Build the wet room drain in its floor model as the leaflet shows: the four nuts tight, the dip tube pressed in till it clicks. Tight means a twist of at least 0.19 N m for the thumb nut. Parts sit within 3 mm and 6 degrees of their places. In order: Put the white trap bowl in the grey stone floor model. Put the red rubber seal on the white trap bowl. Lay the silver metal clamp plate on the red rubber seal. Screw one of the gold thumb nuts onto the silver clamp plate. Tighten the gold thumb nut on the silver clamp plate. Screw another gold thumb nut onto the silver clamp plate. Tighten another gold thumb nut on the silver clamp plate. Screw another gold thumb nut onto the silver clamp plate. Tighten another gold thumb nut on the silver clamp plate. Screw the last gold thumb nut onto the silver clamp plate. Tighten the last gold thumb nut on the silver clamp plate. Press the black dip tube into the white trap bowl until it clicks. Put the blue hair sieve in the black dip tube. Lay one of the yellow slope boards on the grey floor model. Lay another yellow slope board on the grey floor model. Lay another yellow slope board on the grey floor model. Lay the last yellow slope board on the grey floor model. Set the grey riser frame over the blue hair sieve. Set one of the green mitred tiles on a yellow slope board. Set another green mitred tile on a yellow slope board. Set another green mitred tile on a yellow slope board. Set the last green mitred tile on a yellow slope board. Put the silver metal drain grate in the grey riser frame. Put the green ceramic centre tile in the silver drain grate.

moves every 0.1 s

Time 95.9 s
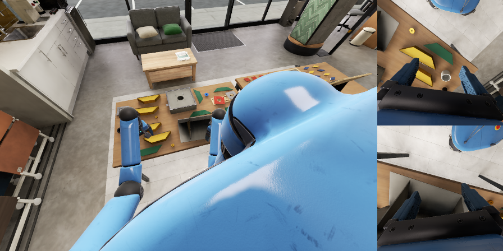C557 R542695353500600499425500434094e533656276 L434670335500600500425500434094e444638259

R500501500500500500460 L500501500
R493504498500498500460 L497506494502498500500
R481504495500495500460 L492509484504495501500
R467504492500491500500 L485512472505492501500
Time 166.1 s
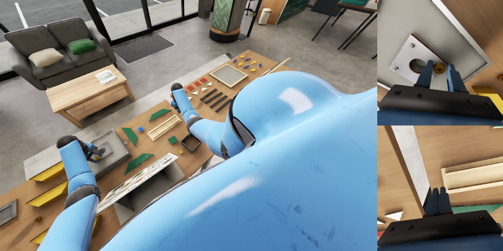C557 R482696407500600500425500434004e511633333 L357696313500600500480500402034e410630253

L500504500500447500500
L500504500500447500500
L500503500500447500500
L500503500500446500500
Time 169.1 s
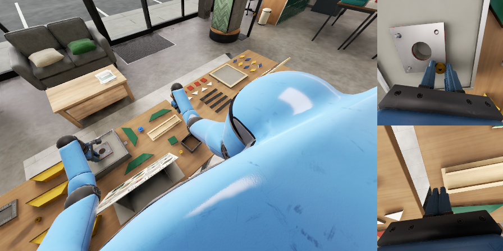C557 R482696407500600500425500434004e511633333 L357697313500600500534500406024e409629253

L500504499500554500500
L500504499500553500500
L500504499500553500500
L500504499500554500500
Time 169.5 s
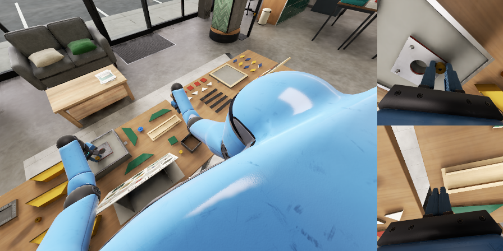C557 R482696407500600500425500434004e511633333 L357697313500600500454500411024e409629253

L500504498500554500500
L501504498500553500500
L501504498500553500500
L501504498500553500500
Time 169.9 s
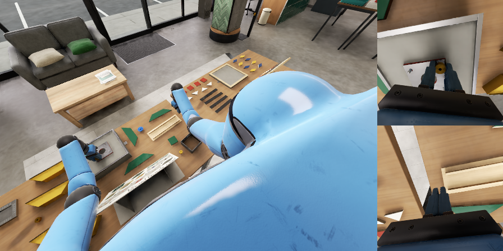C557 R482696407500600500425500434004e511633332 L357697313500600500407500464024e410629253

L500504498500553500500
L500504498500553500500
L500504498500554500500
L500504498500554500500
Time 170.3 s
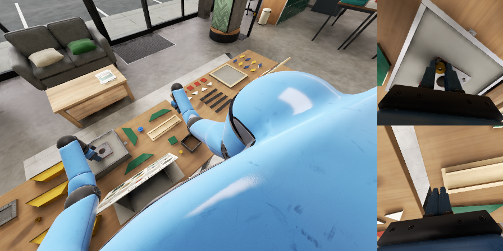C557 R482696407500600500425500434004e511633333 L357697313500600501415500553024e409630253

L500504498500553500500
L500504498500553501500
L500504498500553501500
L500504498500553500500
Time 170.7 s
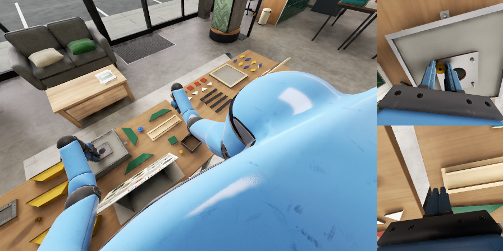C557 R482696407500600500425500434004e511633333 L357697313500600501480499598024e410630253

L500504498500554500500
L500504499500554501500
L500504499500549501515
L500504499500530500510
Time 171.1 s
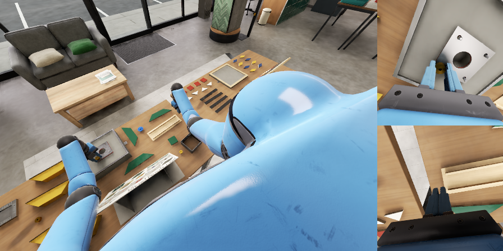C557 R482696407500600500425500434004e511633333 L357697313500600501552499585024e410630253

L500504499500511500500
L500503499500502500500
L500503500
hold
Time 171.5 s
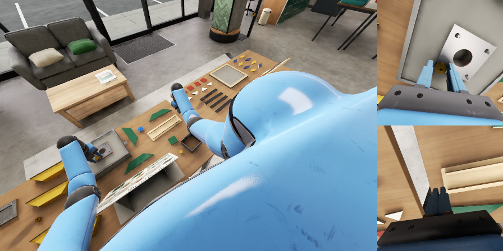C557 R482696407500600500425500434004e511633333 L357697313501600500556499583034e410630253

L500504500500496500500
L500503500500477500500
L500503500500457500500
L500504500500448500500
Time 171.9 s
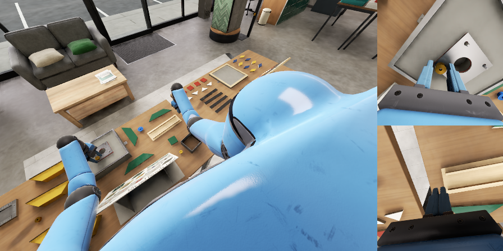C557 R482696407500600500425500434004e511633333 L357697313500600501515499599034e409630253

L500504500500446500500
L500503500500447500500
L500503500500447500500
L500504500500447500500
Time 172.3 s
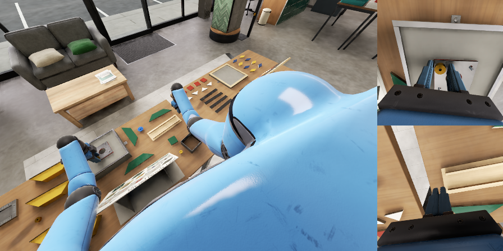C557 R482696407500600500425500434004e511633333 L357697313500600501437499578034e410630253

L500504500500447500500
L500504500500446499500
L500504499500446499500
L500503499500447500500
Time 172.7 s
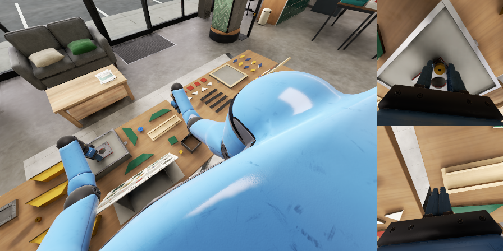C557 R482696407500600500425500434004e511633333 L357697313500600501400500507034e409629253

L501503500500447500500
L501504500500447500500
L500504500500447500500
L500504500500447499500
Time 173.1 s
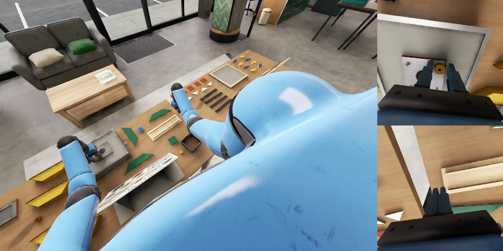C557 R482696407500600500425500434004e511633333 L357697313500600500427500432034e410630253

L500503500500447499500
L500503499500447500500
L500503500500447500500
L501504500500446500500
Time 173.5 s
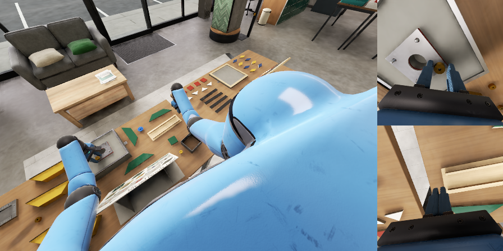C557 R482696407500600500425500434004e511633333 L357697313500600500500500400034e409630253

L500504500500446500500
L500504499500447500500
L500503499500447500500
L500504500500447500500
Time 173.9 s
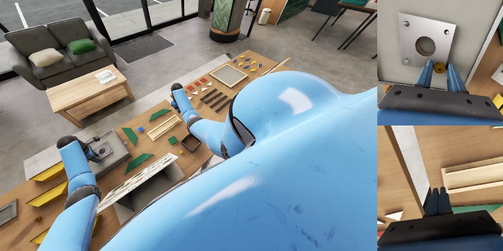C557 R482696407500600500425500434004e511633333 L357697313500600500573500432034e410630253

L500504500500447500500
L500503500500446500500
L500503500500446500500
L500504500500447500500
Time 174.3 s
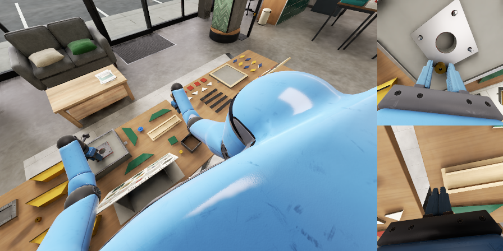C557 R482696407500600500425500434004e511633333 L357697313500600500600500508034e409629253

L500504500500451500500
L500503500500469500500
hold
hold
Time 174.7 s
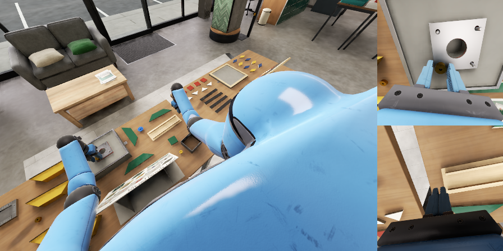C557 R482696407500600500425500434004e511633333 L357697313501600500590500544034e409629254

L501504500500500500466
hold
hold
hold
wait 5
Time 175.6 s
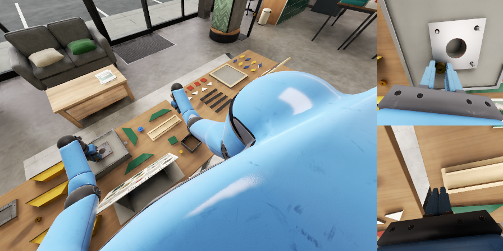C557 R482696407500600500425500434004e511633333 L357697313501600500590500544024e409629254

hold
hold
hold
L500503499500523500500
L500504499500546500500
